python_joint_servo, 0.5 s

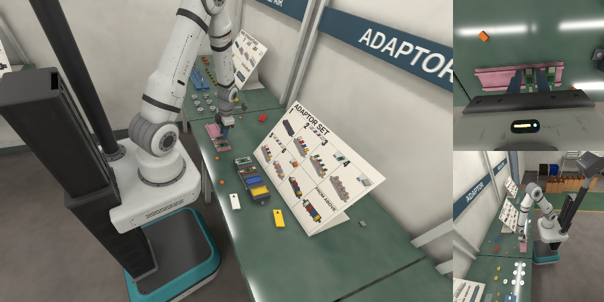R joints -23 30 134 0 16 32, 402 148 835, 0 0 -100, -16 -99 0, 29. Torso joints 505. Base. Camera -18 -500 1480, 40 59 -70, 86 -51 7
arm.servo_j([-0.408, 0.523, 2.333, 0.008, 0.286, 0.559])
arm.gripper.move(0.029)
torso.move(0.505)
base.move(0.000, 0.000, 0.000)

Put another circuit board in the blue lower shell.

arm.servo_j([-0.404, 0.536, 2.336, 0.011, 0.269, 0.552])
arm.gripper.move(0.024)
